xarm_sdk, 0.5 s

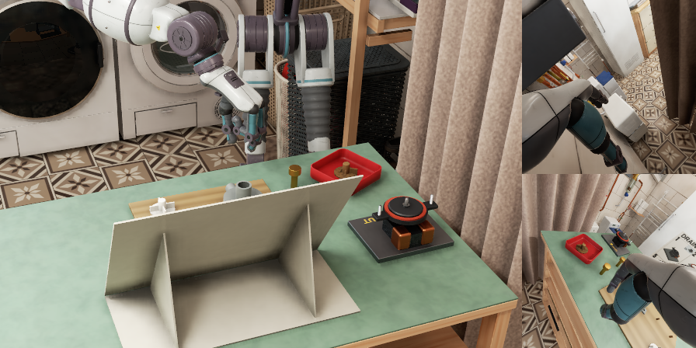R 609 -198 91, 0 0 -100, 68 73 0, 16, tips 22 33 153, 23 84 155, 9 55 93. L 572 775 199, 0 0 -100, -100 0 0, 119, tips 21 13 152, 30 -130 154, 6 -130 154. Camera 2231 -368 1035, -84 11 -53, 12 99 2
right.set_servo_cartesian([609.3, -198.2, 91.2, 180.0, 0.3, 137.0])
right.set_gripper_position(112)
right.move_thumb(21.7, 33.2, 153.1)
right.move_index(23.1, 83.7, 155.1)
right.move_middle(8.9, 54.7, 93.3)
left.set_servo_cartesian([571.7, 775.2, 199.2, -179.9, -0.1, -90.0])
left.set_gripper_position(850)
left.move_thumb(21.4, 13.5, 151.9)
left.move_index(30.0, -129.6, 153.6)
left.move_middle(5.8, -130.1, 154.5)

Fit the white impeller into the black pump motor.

right.set_servo_cartesian([670.5, -304.4, 94.7, 179.8, 0.2, 143.8])
right.set_gripper_position(109)
right.move_thumb(22.2, 32.6, 153.1)
right.move_index(23.0, 83.8, 155.1)
right.move_middle(8.8, 54.7, 93.4)
left.set_servo_cartesian([572.1, 775.6, 199.0, -180.0, 0.0, -90.0])
